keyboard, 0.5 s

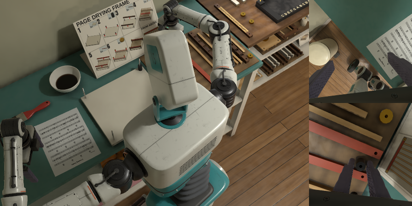R 56 1402 1272, 0 100 0, -75 0 66, 29. L -458 1224 542, 0 100 0, -2 0 100, 128. Base. Camera 1438, -1 84 55, 100 2 0

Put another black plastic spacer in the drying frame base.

R> r19 x19
